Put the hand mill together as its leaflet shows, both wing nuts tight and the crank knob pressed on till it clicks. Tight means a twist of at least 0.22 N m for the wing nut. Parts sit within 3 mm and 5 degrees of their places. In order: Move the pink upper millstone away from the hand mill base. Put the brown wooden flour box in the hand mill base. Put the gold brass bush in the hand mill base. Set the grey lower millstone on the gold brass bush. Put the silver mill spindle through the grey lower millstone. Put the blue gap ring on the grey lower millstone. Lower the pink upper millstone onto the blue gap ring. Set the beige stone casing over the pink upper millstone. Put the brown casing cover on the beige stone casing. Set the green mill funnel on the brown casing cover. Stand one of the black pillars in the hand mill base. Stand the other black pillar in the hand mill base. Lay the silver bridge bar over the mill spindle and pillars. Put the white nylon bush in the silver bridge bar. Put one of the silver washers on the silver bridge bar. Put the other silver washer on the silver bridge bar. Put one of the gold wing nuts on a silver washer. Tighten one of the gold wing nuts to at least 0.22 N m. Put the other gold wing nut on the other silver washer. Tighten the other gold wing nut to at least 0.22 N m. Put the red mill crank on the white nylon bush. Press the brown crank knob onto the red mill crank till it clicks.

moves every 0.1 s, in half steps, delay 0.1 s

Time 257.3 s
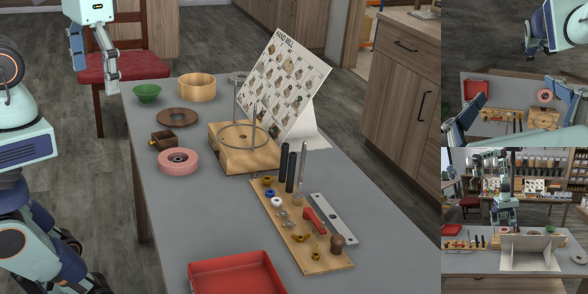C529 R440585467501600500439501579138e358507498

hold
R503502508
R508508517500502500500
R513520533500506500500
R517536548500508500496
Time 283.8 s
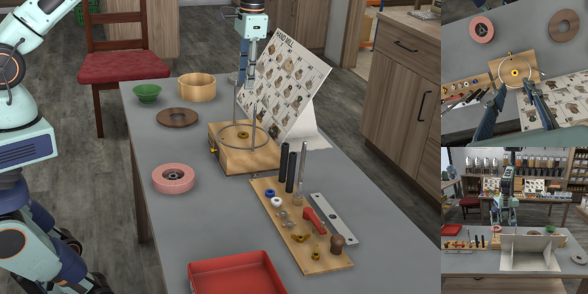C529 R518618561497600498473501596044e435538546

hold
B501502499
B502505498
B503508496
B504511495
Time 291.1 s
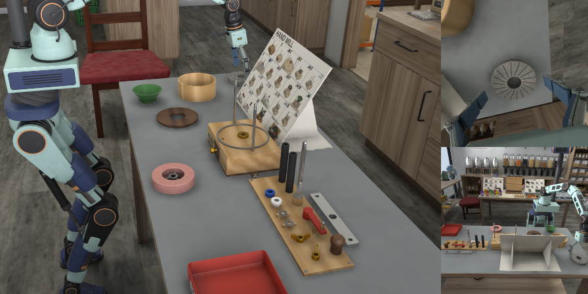C529 R522669709520598505473500596134e434563678

R498532504e503518506
R498520500
hold
hold
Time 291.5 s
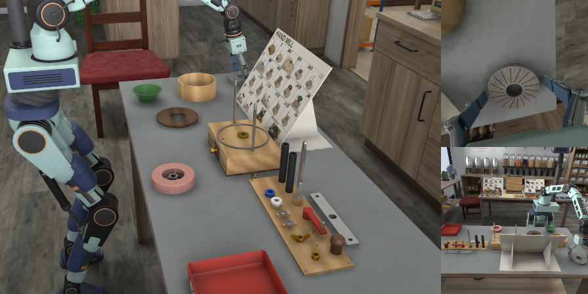C529 R521675709520598505473500596134e435568680

R500500500500500500460
R500500500500500500460
R500500500500500500460
R500500500500500500460
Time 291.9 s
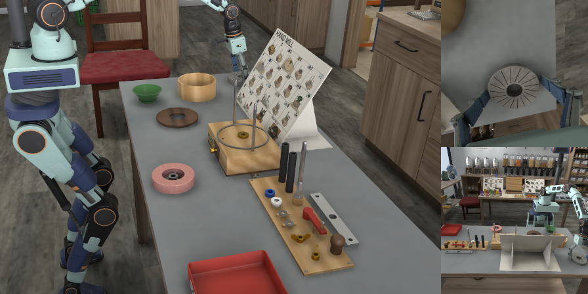C529 R521675709520598505473500596120e435567680

R500500502500500500460
R500500502500500500490
R500500502500500500490
R500500502500500500490
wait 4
R499480494
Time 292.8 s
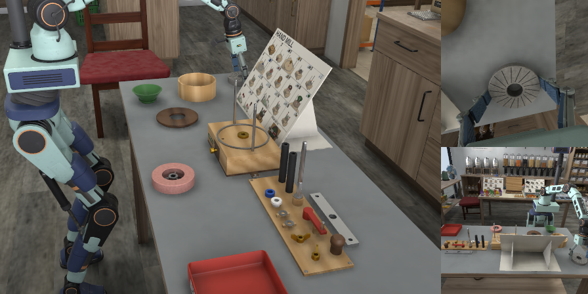C529 R521675709520598505473501596115e435567680

R499458486500498500500
R497432470502494498500
R487418453500490500500
R477416438500488500500
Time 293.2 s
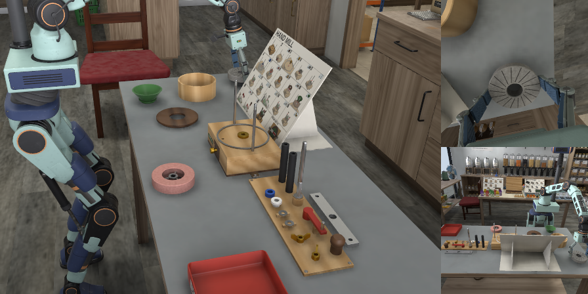C529 R521668706520598506471501596115e433561678

R468420429500488500500
R462430422500486500500
R459436416498486502500
R457446412498486502500
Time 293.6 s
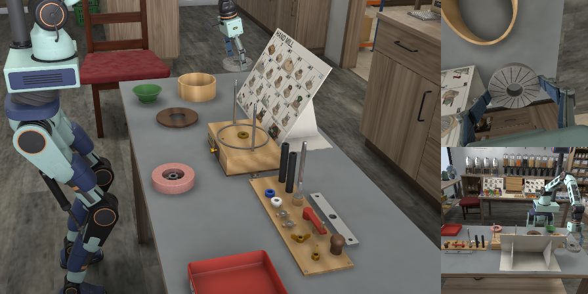C529 R515652691521597508462501592115e427541667

R456454410500484502500
R454462408500484502500
R454468406498484502500
R456472404498484500500
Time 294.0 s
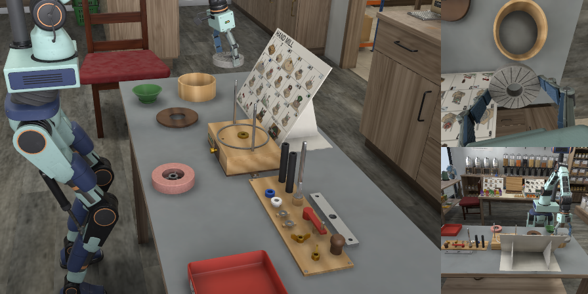C529 R505642672519598510451500587115e420527654

R455474398500484500500
R457478398500484502500
R457482398500482502500
R461486399500482502500
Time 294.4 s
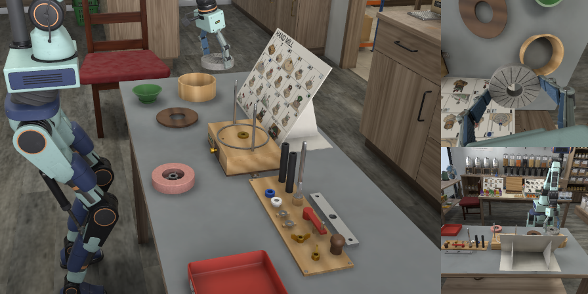C529 R495637647517598513439501579115e411518638

R463488397500482500500
R467492397498482500500
R469494395498480500500
R473500394500480500500
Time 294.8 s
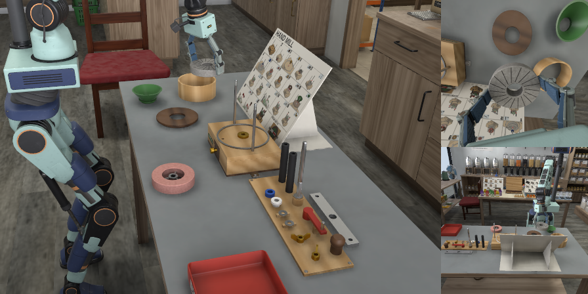C529 R488635628516598515429501571115e407516629

R479506392500482500500
R485512391498480500500
R495512392498478500500e523522455
R505516393498478500500
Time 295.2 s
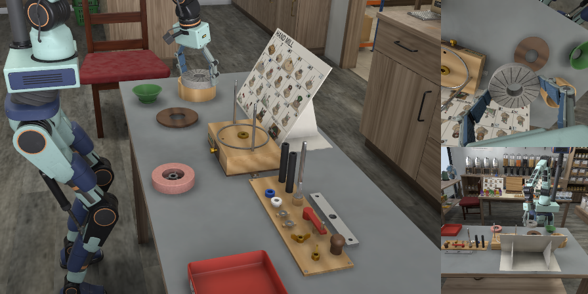C529 R483637604513598517419501559115e408518619

R517518394498480500500
R530520398500480500500
R543520407500480498500
R558522418498480498500
